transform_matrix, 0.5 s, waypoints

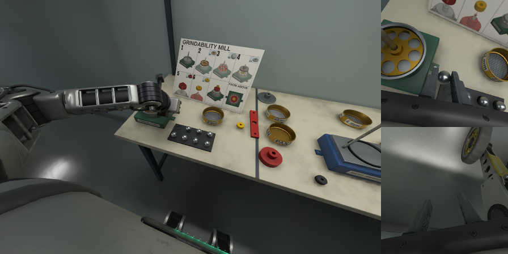R 94 -328 488, 18 11 -98, -50 87 0, 50. L 486 238 897, 62 5 -79, 10 -99 2, 24. Base. Camera 113 25 1272, 61 21 -76, 33 -94 0
right matrix: -0.847 -0.501 0.180 0.094 -0.489 0.866 0.105 -0.328 -0.209 0.001 -0.978 0.488; gripper: 0.050
left matrix: 0.781 0.100 0.617 0.486 0.092 -0.995 0.046 0.238 0.618 0.021 -0.786 0.897; gripper: 0.024
base: 0.000 0.000 0.000

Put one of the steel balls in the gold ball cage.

left matrix: 0.632 0.622 0.462 0.519 0.508 -0.783 0.360 0.286 0.585 0.008 -0.811 0.923; gripper: 0.016
